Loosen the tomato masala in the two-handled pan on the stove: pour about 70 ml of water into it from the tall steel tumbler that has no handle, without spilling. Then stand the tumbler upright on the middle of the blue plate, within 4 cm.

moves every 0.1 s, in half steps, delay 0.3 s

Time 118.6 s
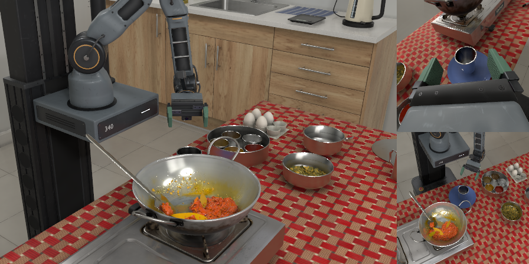C525 R499641563508526404400500492094e476546609

hold
hold
hold
hold
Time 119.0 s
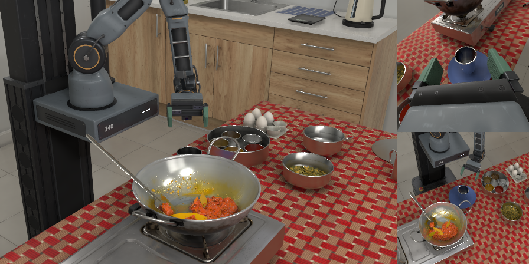C525 R499641563508526404400500492094e476546609

hold
hold
hold
hold
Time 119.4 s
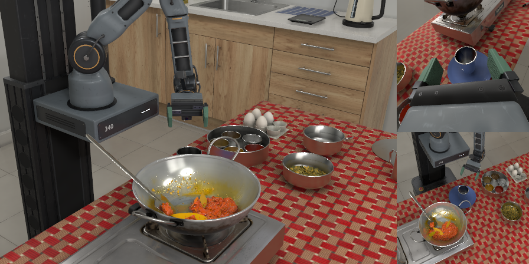C525 R499641563508526404400500492094e476546609

hold
hold
hold
hold
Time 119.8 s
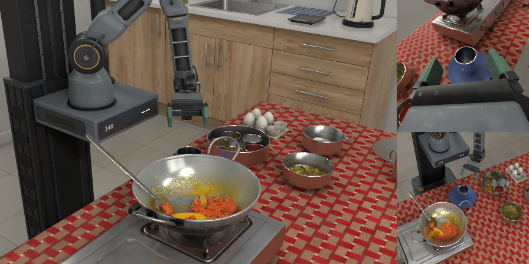C525 R499641563508526404400500492094e476546609

done
